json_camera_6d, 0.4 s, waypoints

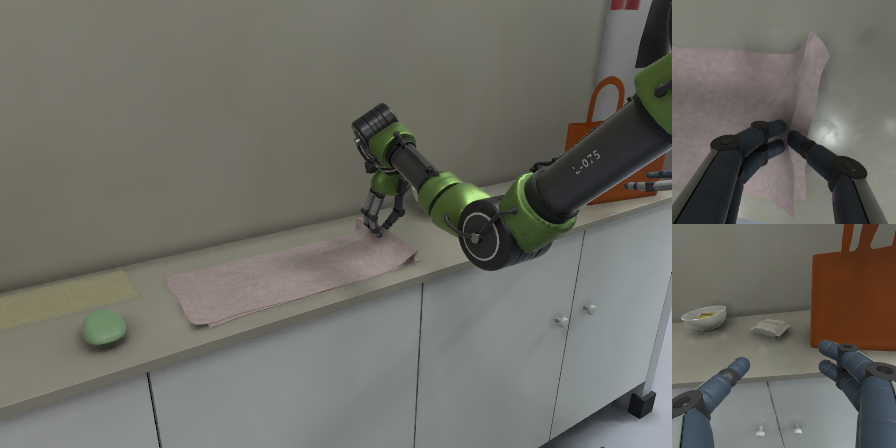R 713 -95 1169, -51 -6 86, 85 -19 49, 72, tips 0 -45 145, 12 44 147, -12 44 147. L 94 9 1092, -19 87 45, 85 -8 53, 0, tips 0 11 146, 12 -6 147, -12 -5 146. Camera 436, -1 -94 -35
{"right": {"position": [0.713, -0.095, 1.169], "rotation": [-0.136, -0.980, -0.144, 0.850, -0.190, 0.491], "gripper": 0.072, "thumb": [0.000, -0.045, 0.145], "index": [0.012, 0.044, 0.147], "middle": [-0.012, 0.044, 0.147]}, "left": {"position": [0.094, 0.009, 1.092], "rotation": [-0.495, -0.480, 0.725, 0.847, -0.080, 0.525], "gripper": 0.000, "thumb": [0.000, 0.011, 0.146], "index": [0.012, -0.006, 0.147], "middle": [-0.012, -0.005, 0.146]}}

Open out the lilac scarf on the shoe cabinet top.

{"right": {"position": [0.713, -0.095, 1.168], "rotation": [-0.136, -0.980, -0.144, 0.850, -0.190, 0.491], "gripper": 0.072, "thumb": [0.000, -0.045, 0.145], "index": [0.012, 0.043, 0.147], "middle": [-0.012, 0.044, 0.147]}, "left": {"position": [0.095, 0.009, 1.093], "rotation": [-0.496, -0.480, 0.723, 0.847, -0.087, 0.524], "gripper": 0.003, "thumb": [0.000, 0.014, 0.146], "index": [0.012, -0.010, 0.147], "middle": [-0.012, -0.010, 0.146]}}
